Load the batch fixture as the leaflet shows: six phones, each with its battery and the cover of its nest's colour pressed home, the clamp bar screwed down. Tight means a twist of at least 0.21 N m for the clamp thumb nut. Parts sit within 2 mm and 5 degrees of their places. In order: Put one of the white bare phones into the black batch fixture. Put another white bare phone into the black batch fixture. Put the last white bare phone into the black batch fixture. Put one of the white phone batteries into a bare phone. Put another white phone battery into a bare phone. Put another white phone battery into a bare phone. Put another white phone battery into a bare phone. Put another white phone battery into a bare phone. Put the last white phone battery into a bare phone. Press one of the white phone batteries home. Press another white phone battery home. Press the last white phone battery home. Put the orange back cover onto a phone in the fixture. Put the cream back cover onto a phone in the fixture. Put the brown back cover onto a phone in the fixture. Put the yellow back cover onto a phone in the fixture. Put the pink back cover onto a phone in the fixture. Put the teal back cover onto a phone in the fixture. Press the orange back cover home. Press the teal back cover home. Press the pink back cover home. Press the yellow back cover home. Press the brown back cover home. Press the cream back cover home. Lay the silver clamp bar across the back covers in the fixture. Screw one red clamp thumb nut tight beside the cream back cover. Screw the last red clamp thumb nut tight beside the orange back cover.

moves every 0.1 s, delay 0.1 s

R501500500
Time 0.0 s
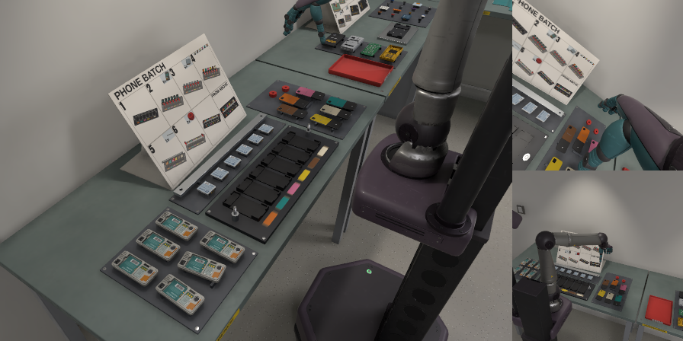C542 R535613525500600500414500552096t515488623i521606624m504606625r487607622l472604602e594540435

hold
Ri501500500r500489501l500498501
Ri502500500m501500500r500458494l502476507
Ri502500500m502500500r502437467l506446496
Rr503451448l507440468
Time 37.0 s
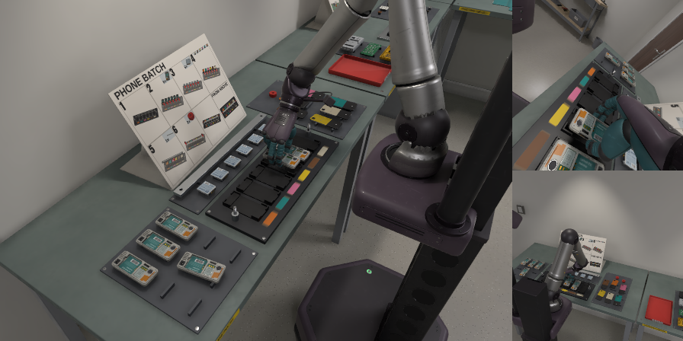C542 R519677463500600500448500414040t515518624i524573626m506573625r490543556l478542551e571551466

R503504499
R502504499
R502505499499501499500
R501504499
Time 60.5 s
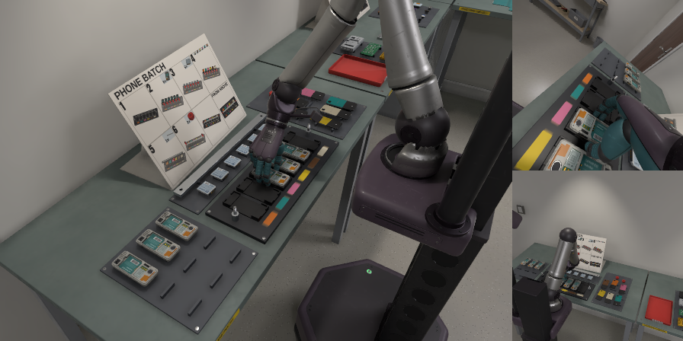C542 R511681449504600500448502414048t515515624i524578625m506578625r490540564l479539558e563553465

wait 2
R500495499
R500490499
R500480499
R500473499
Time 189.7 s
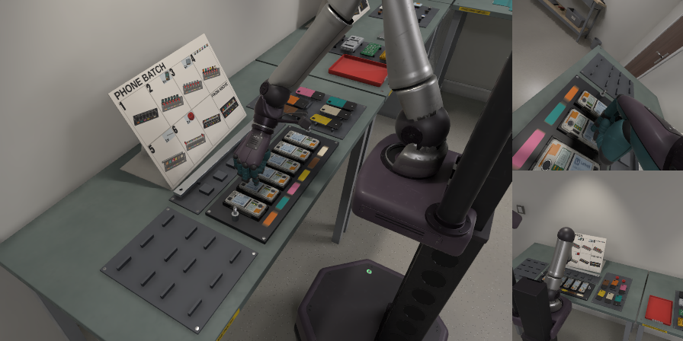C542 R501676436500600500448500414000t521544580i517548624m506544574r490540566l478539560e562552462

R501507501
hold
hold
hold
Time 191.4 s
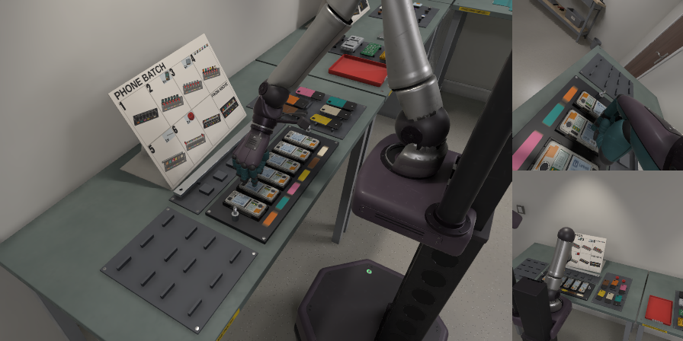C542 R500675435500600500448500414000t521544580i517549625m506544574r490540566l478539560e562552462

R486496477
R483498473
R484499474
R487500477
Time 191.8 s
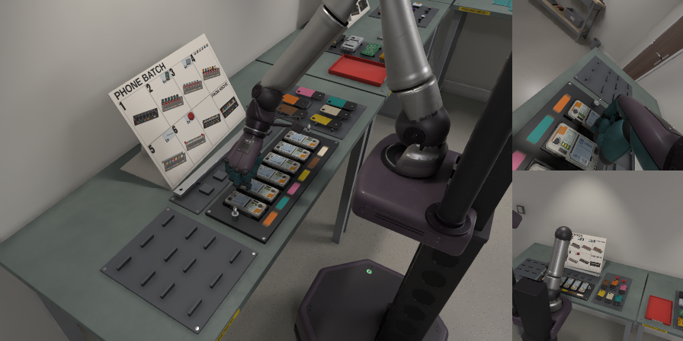C542 R495674428500600500448500414000t521544580i517547624m506544574r490540566l478539560e560552458

R492504485
R497507491
R500509496
R501508498
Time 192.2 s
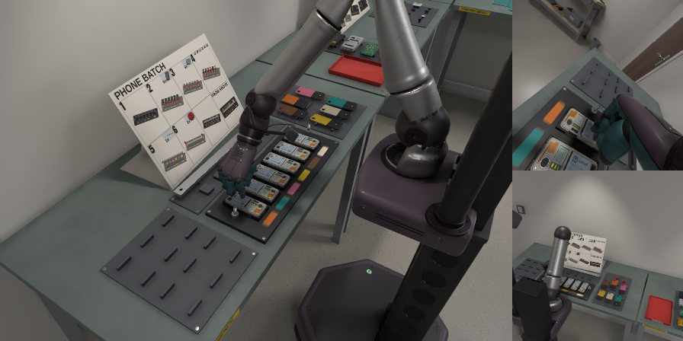C542 R492676423500600500448500414000t521544580i517547624m506544574r490540566l478539560e556553457

R502507500
R502506501
R502504501
hold
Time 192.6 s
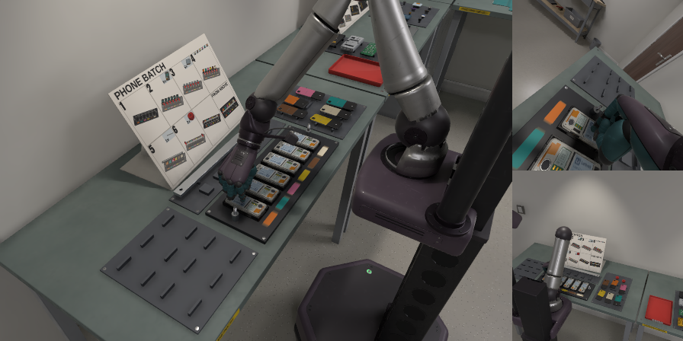C542 R492678423500600500448500414000t521544580i517547624m506544574r490540566l478539560e554555459

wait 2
Ri500502501
hold
Ri500503501
hold
Ri499503501
R502503501
R502501501
R502496501
R503491502
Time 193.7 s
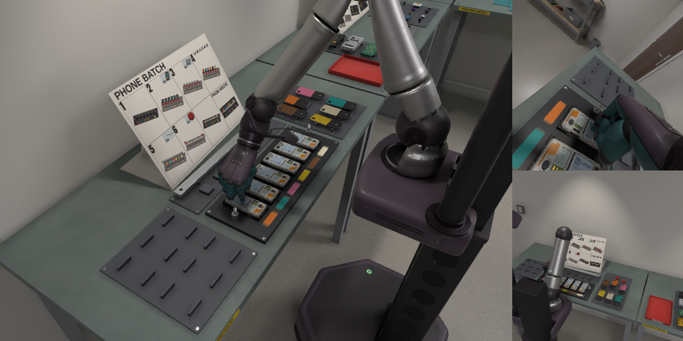C542 R492678423500600500448500414000t521544580i517547624m506544574r490540566l478539560e554555459

R503484502
R503480504i500499500
R503477506
R502478508
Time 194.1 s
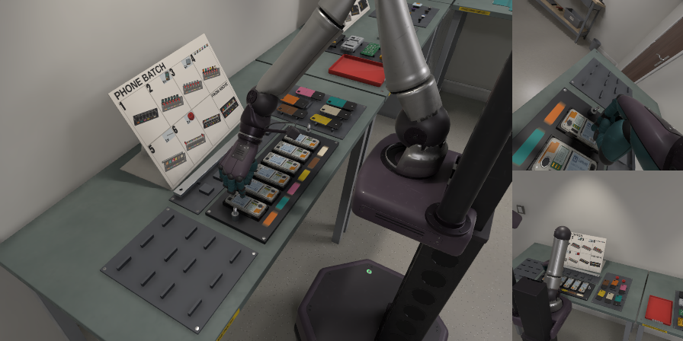C542 R493673423500600500448500414000t521544580i517549625m506544574r490540566l478539560e558553457

R502480508i500499500
R503486507
hold
hold
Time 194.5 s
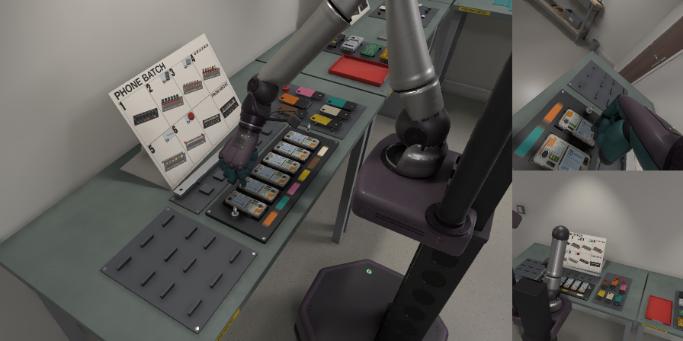C542 R493667426500600500448500414000t521544580i517547624m506544574r490540566l478539560e562550454

hold
R501499500
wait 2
Rt500501505i499508502m500500504
Rt498492529i499527505m499502520
Rt495468543i502545503m499523542
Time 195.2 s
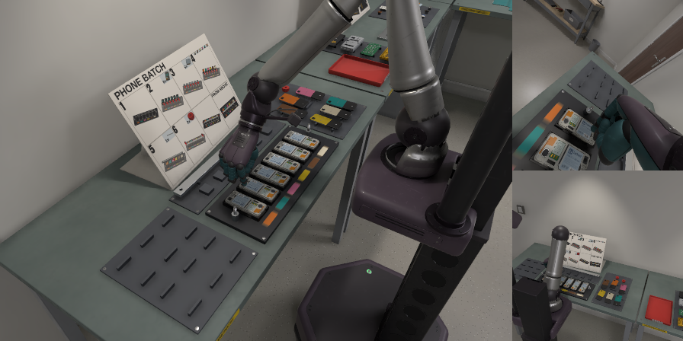C542 R493667426500600500448500414000t521544581i517548625m506544575r490540566l478539560e563549454

Rt495450535i506546500m500555544l501500500
Rt497453513i505532495m501552527
Rt499475500i504516496m501533507
Rt500489497i503509497m501516499
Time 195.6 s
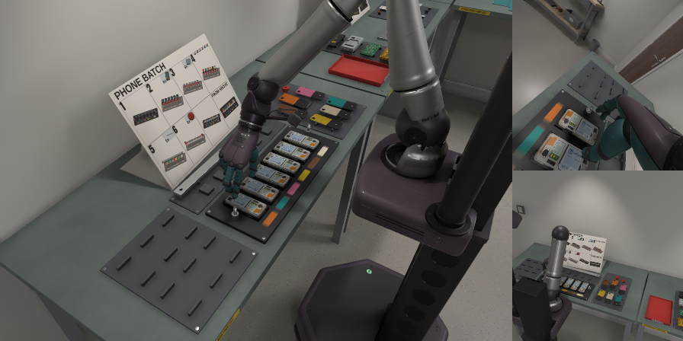C542 R493667426500600500448500414079t516499626i521596627m505590626r490540566l478539560e563549454

Ri502507498m501509500
hold
R501499501
R502499504t500499500
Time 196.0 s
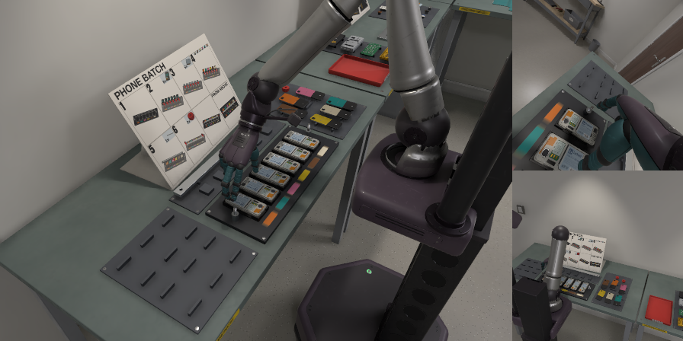C542 R493667426500600500448500414096t515488623i524604625m507606626r490540566l479539560e563549454

R504499509
R507499518
R510498527t500503501i500497501m500496499
R513498539501501499500
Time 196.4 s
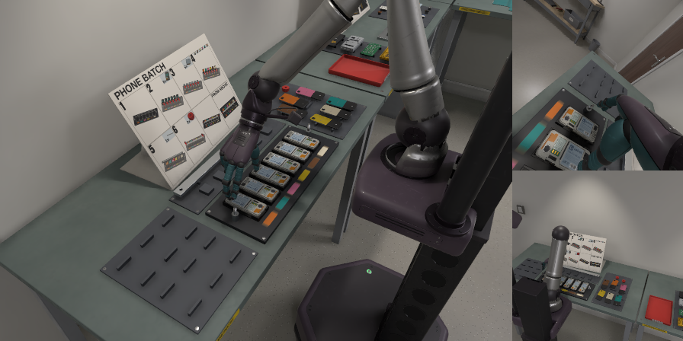C542 R494667428500600500448500414096t515487623i524606624m507607626r490540566l479539560e564549455

R515498548t500505502i500496501m500496500e510499507
R517499553t500503501
R518500555t500504501i500497500m500497500
R518500557501501500500t500506501i500499500m500497500l500500499
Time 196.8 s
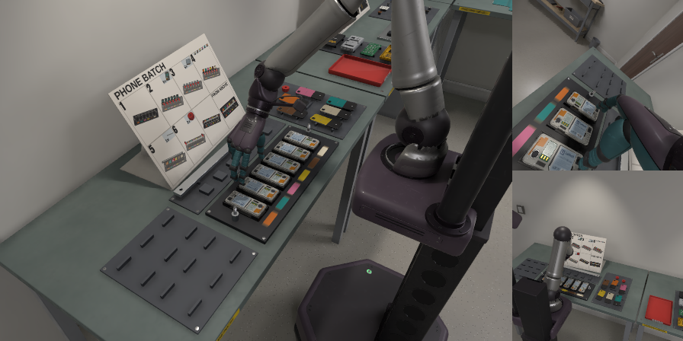C542 R498666442500600501448501415095t515492624i524601626m507602625r490540566l479539560e567549457

R518500559t500504500i500497500m500496500l501500500
R517500560501501499500t500505501
R516501560501501499500t500512501i500493501m500493500r500500497l501501498
R515500560t500502500i500499500m500498500r501500500l500501500
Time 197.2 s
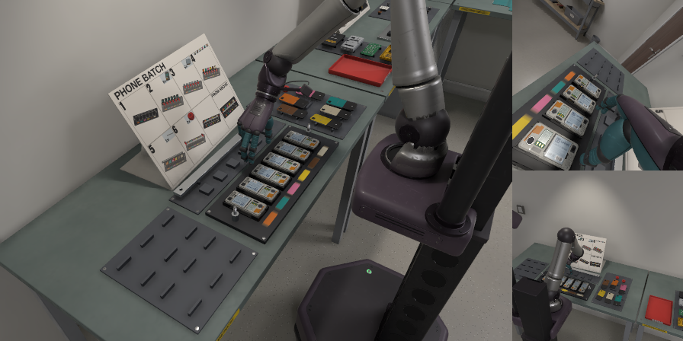C542 R503666461500600502447502415085t515498625i524598626m507598625r490540566l479539560e570550463

R516500560501501499500t500508500i500496500m500495500r500500499l500500499e500508518
R517499560t500495499i500502499m500498500r500500502l500499501
R517499559501501499500t500506500i500497500m500493500r500500499l500500499
R517500558t500498499i500497500m500499500r500500501l500500501
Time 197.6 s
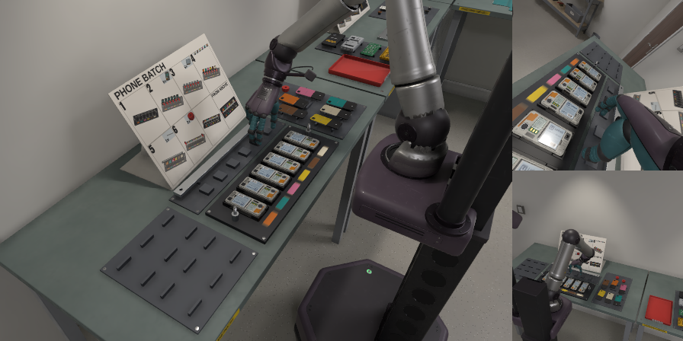C542 R508667481501600502446503416073t515505625i524594626m507592625r490540565l479539559e570552469

R517501558502501500500t500503500m500497500r500501500l501500500
R517502558t500498499i500498500m499500500r500500501l500500501
R517502558502501500500t500504500m500496500
R518501558501501499500t500514499i500493500m500491499r500500498l500500498
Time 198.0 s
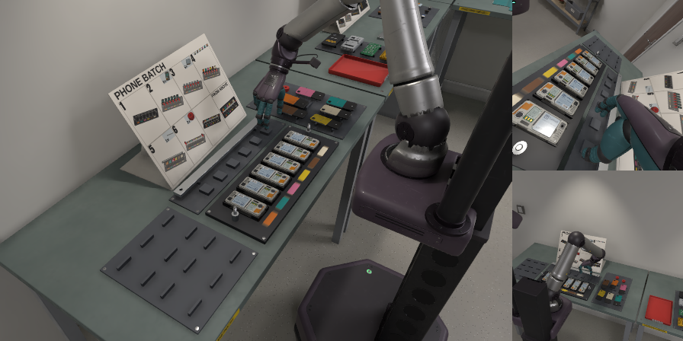C542 R513667500501600504445504416069t515505625i523591626m506589625r490540565l479539559e570556476

R518500558501501499500t500502500i500497500m500497500r500500501l501500500e498518524
R518500558501501499500i500497499r500500501l500500501
R517500558t500497500i500497500m500501501
R516500558501501500500m500499500
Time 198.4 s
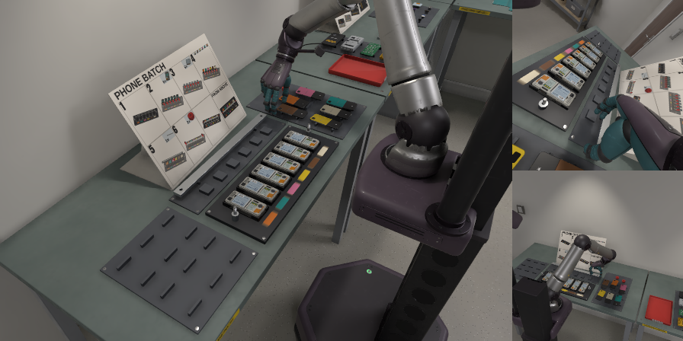C542 R519667520502600504445505417060t515510625i523586626m506584625r490540566l479539559e570562485

R516499559501501500500t500504500i500495500m500496500
R516499557502501500500i500498500m500498500
R515500553502501499500t500513499i500494500m500493499r500500498l501500498
R513503545t500503500i500498500m500498500r499500500l501500500
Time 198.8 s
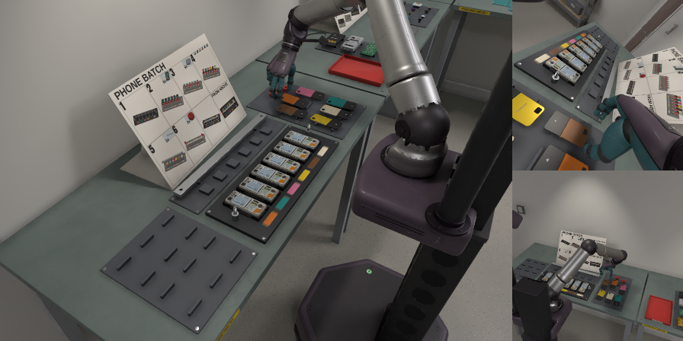C542 R524667539502600505444506418054t515512625i523582625m506582625r490540566l478539560e571571494

R511507538t500498500
R509513527i500501500m500502500r500500501l500500501
R507518518i500501500
R505523509
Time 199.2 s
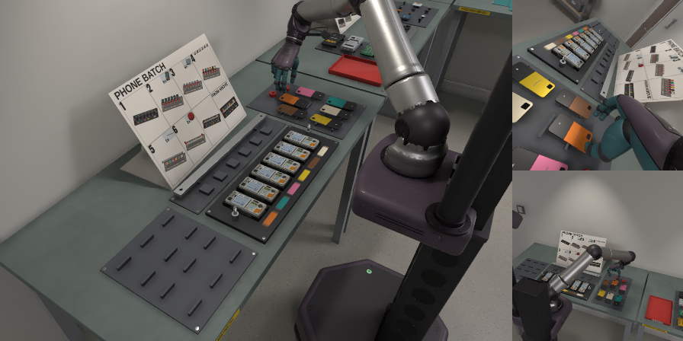C542 R528669553503600506443507418050t515514625i523579626m506580625r490540566l479539560e571580502

R502525503
R500523499
R499517497
R500510497
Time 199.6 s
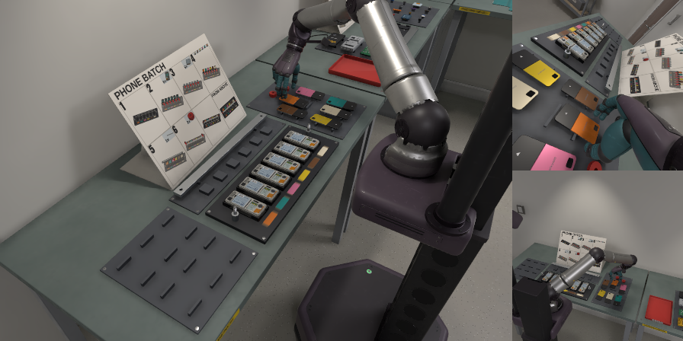C542 R529677556503600506443507418052t515513625i523580626m506580625r490540566l479539560e571585505

hold
hold
hold
hold
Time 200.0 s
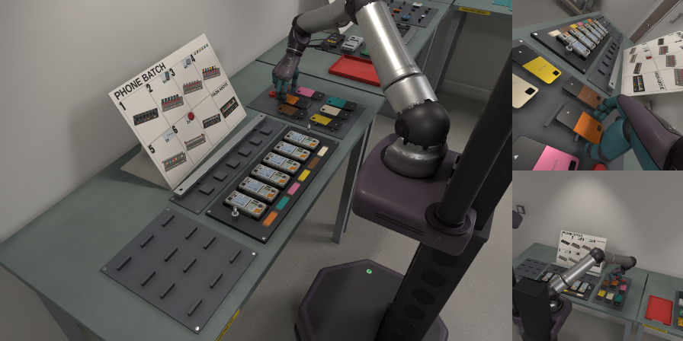C542 R529680555503600506443507418052t515513625i523580626m506580625r490540566l479539560e571586505

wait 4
R500499498
hold
hold
R500499499
hold
hold
R500501499
R500503498
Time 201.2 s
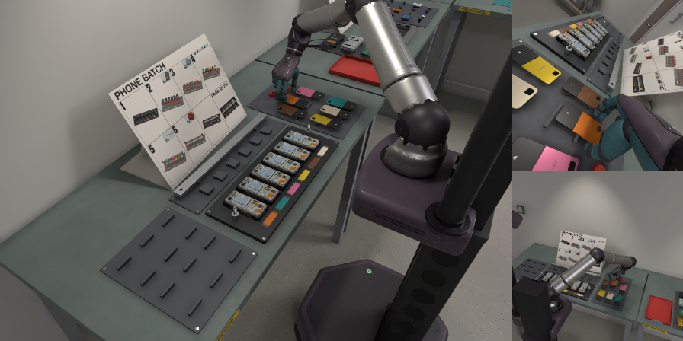C542 R529680555503600506443507418052t515513625i523580626m506580625r490540566l479539560e571586505

R500505498
R500506498
R500506498
R500505499
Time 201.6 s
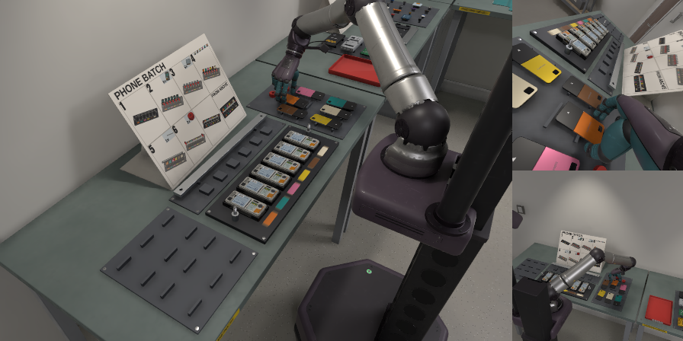C542 R528682555503600506443507418052t515513625i523580626m506580625r490540566l479539560e571586505

R500503499
R500501499
hold
hold
hold
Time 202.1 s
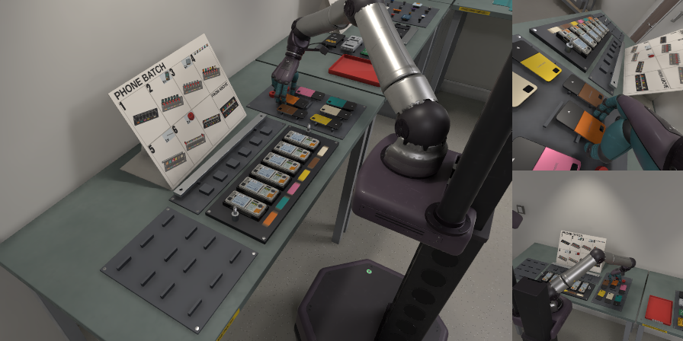C542 R528683555503600506443507418052t515513625i523580626m506580625r490540566l479539560e570587506

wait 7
Rt500505500i500495500m500495500
hold
Rt500505500i500495500
Rt500505500i500495500m500496501
Rt500499500i500499500m500495500
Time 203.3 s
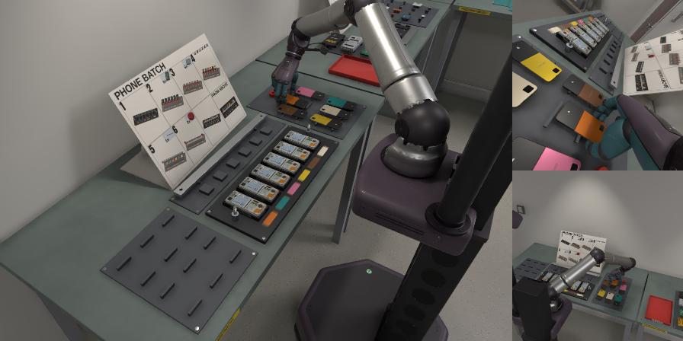C542 R528683555503600506443507418043t515517625i523576626m506576625r490540566l479539560e570587506

Rt500502500i500499500m500499500
Rt500508499i500497499m500499499r500500498l500500499
Rt501515498i500494499m500497499r500500497l501500497
Rt501514497m500495498r500500497
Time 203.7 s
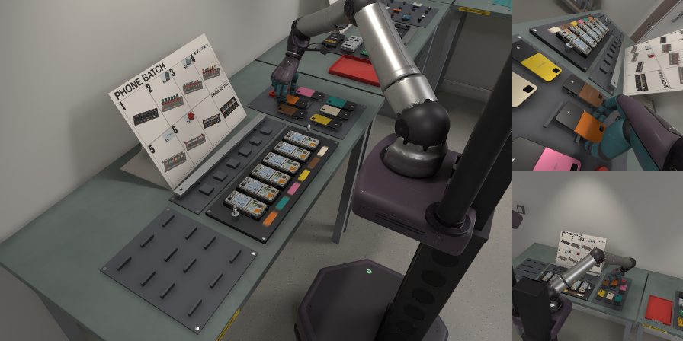C542 R528683555503600506443507418042t515517625i524574626m506575625r490540566l479539560e570587506

Rt501514497i499492499m500493498r500500497l501500497
Ri499491498r500500497
Rr500500497l500500498
Rr500500497l500500498
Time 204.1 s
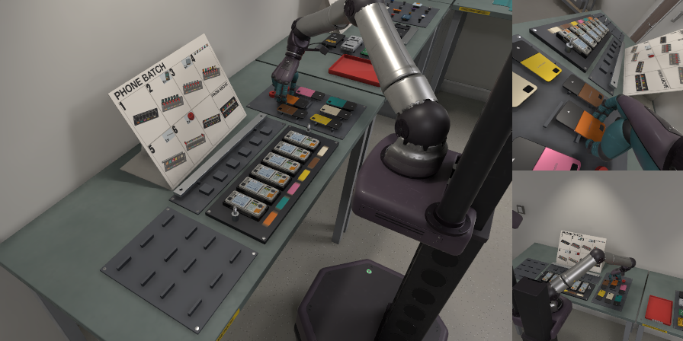C542 R528683555503600506443507418040t515519624i524574625m506575625r490540562l479539556e570587506

hold
Ri499493499r500501497l500501498
R501495499
R501491499e497496496
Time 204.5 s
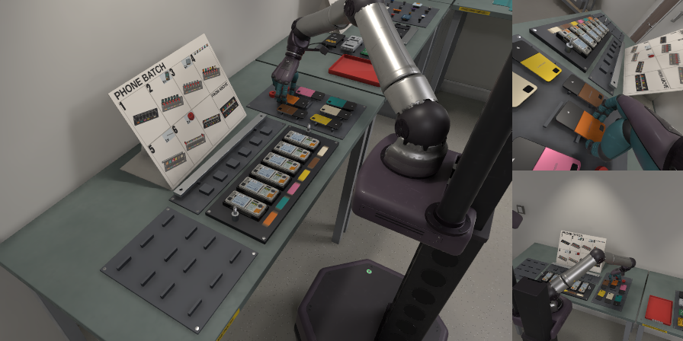C542 R528683555503600506443507418040t515519624i524574625m506574625r490540558l479540553e570587506

R501486498i499492499r499501499l500501498
R500483498
R500477498
R500472498r500502499
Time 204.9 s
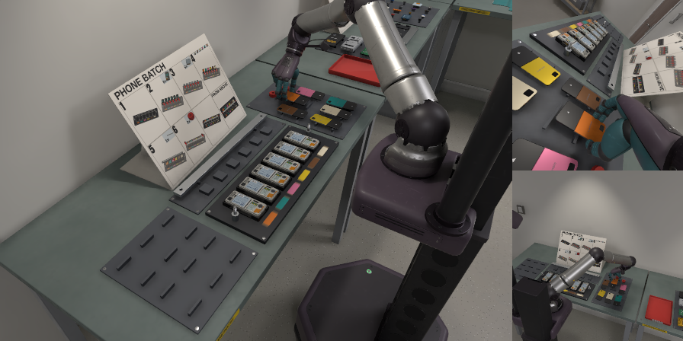C542 R528679555503600507443507418040t515519624i524574625m506574625r490541557l478541551e570585504

R499469495
R498470491
R495478481
R492486472
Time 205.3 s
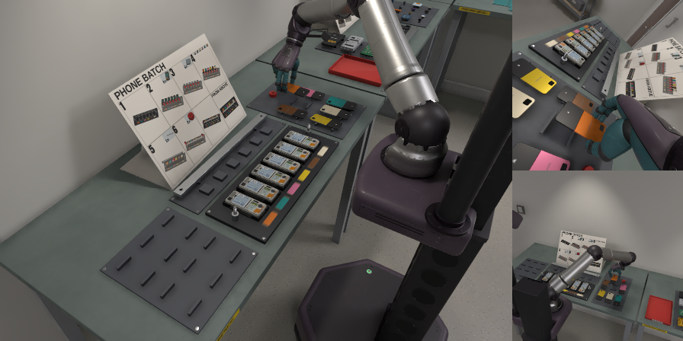C542 R528669553503600507443507418040t515519624i523574626m506574625r490543556l478541551e571580502

R488494461499500500500
R485496453
R482497446499499501500
R482498442499499501500
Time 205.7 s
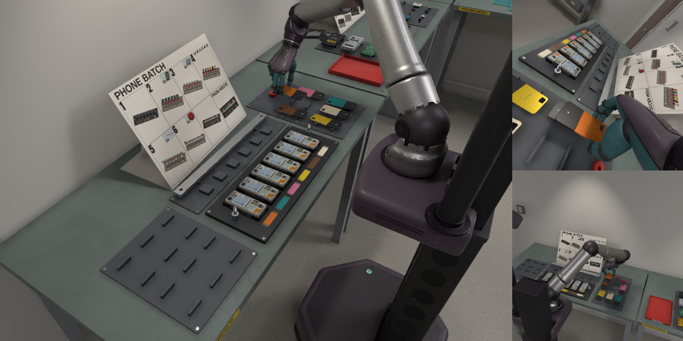C542 R524667541503600506443507418040t515519624i523574626m506574625r490543556l478541551e571572495

R483499440
R485500440498499501500e497477472
R485499440
R485500441
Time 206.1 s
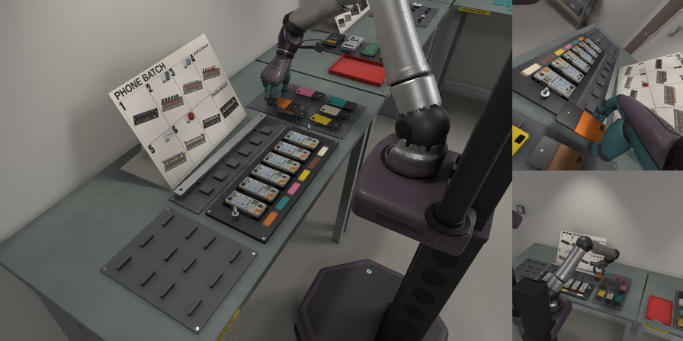C542 R518667521502600505444505417040t515519624i523574626m506574625r490543556l478541551e570564486

R484500441
R484501442499499501500
R485501441
R484501440498499501500
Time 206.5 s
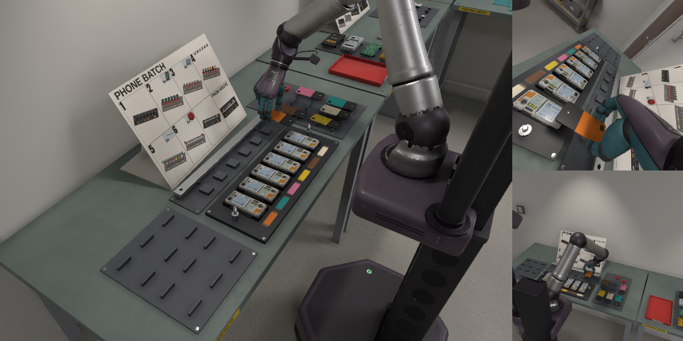C542 R512667502501600504445504417040t515519624i523574626m506574625r490543556l478541551e570558478

R484500440
R483499440498499501500
R483499441
R483499441
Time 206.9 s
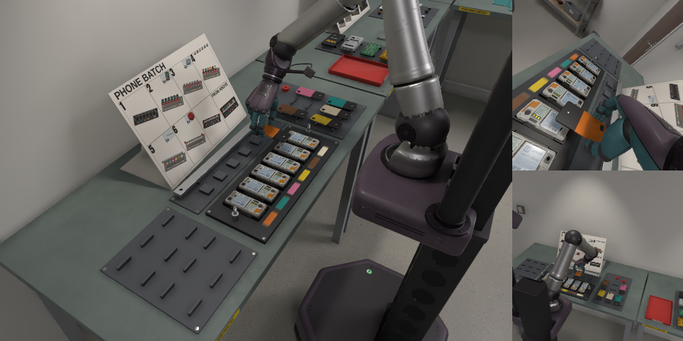C542 R507667483501600502445502416040t515519624i523574626m506574625r490543556l478541551e569554471

R483499441499499501500
R482499441e493494481
R483499443498499501500
R484499443
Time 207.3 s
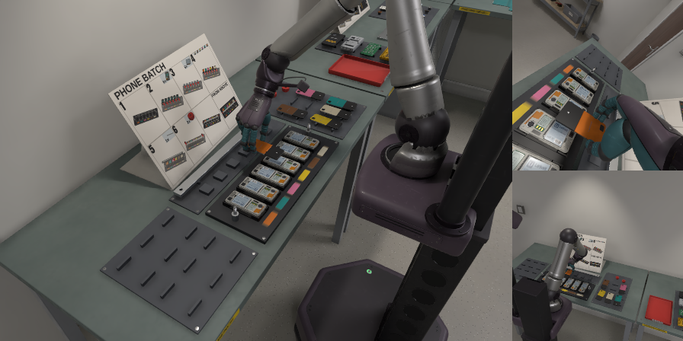C542 R501667463500600502446501416040t515519624i523574626m506574625r490543556l478541551e568551465

R484498443
R483498442499500501500
R484498443499499501500
R485498446
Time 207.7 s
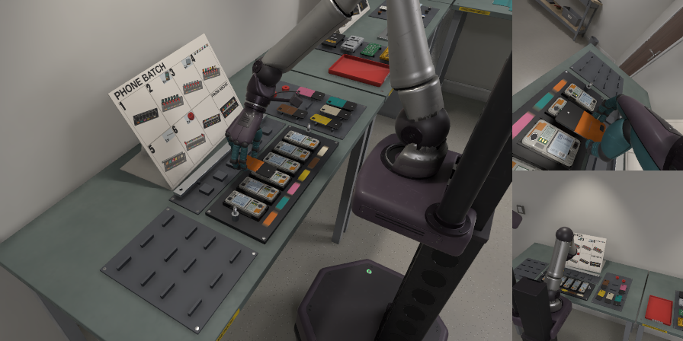C542 R495667444500600500447500415040t515519624i523574626m506574625r490543556l478541551e565550460

R487500453499499501500
R489503459
R493509470499500501500
R496514479e485507500
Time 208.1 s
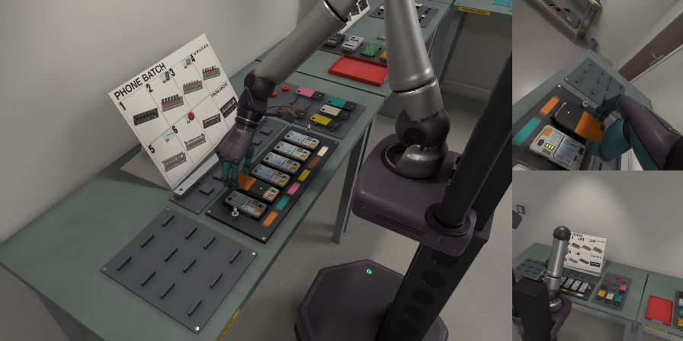C542 R490668429499600499448499415040t515519624i523574626m506574625r490543556l478541551e562551456

R498520488
R499523494
R500522498t502514498l500501500
R501518500
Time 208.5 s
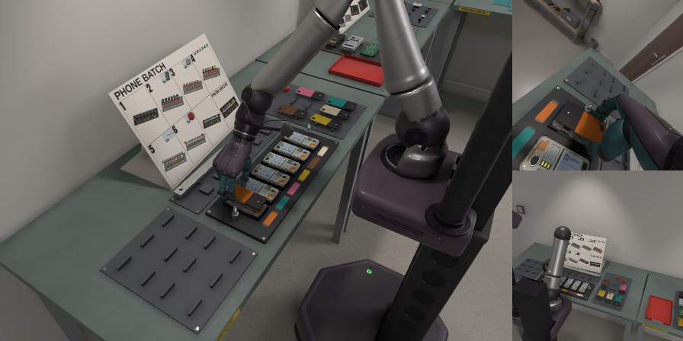C542 R489674424499600499448499415040t515519624i523574626m506574625r490543556l478541551e556554457

hold
R501505501
hold
hold
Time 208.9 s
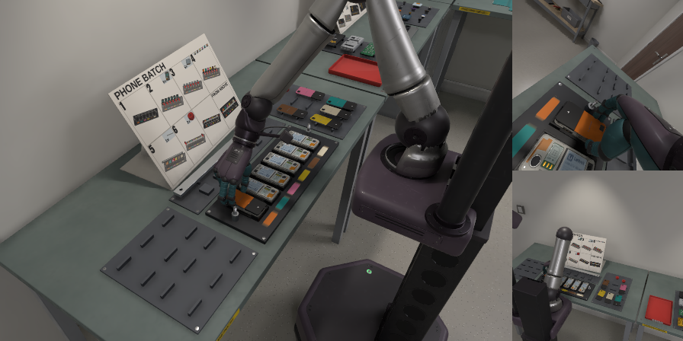C542 R489678425499600499447499415040t516519624i523574626m506574625r490543556l478542551e553556460

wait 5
R502499501
hold
hold
hold
R501499501
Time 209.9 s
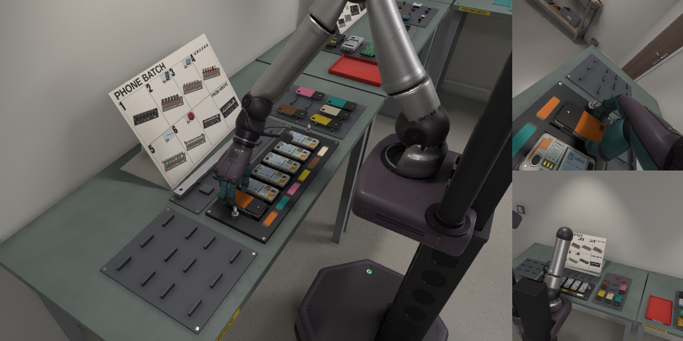C542 R489678425499600499447498415040t516519624i523574626m506574625r490543556l478542551e553556460

R501499502499499500500
R500499503499499499500
R500500503499498499500
hold
hold
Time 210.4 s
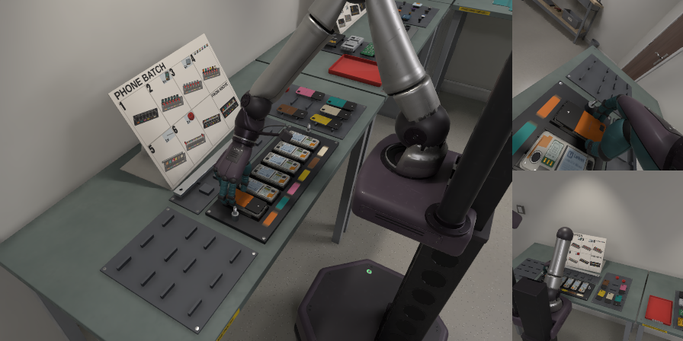C542 R489678425500600498448498414040t516519624i523574626m506574625r490543556l478542551e553557460

hold
Rt500514498i500492499
hold
hold
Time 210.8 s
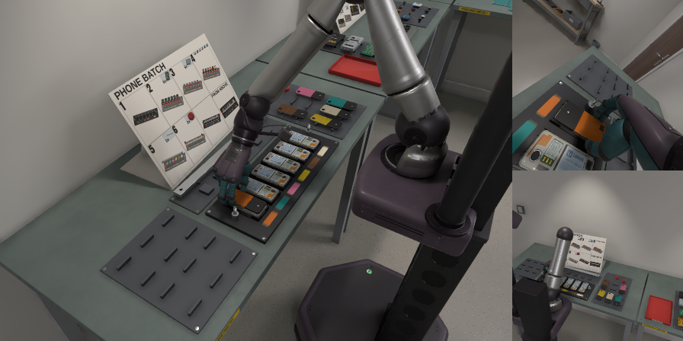C542 R489678426500600498449498414040t516519625i524574626m506574625r490543556l478542551e552557461

hold
R501500500500501499500
R501500499
hold
R502499499501500499500
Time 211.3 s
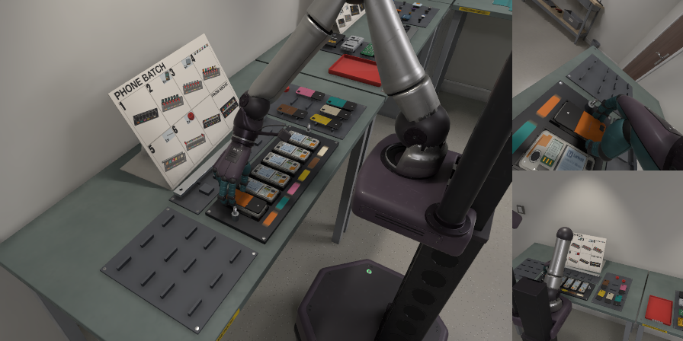C542 R489678425501600498449499414040t515519625i524573626m506574625r490543556l478542551e552557460

R502499500
hold
hold
hold
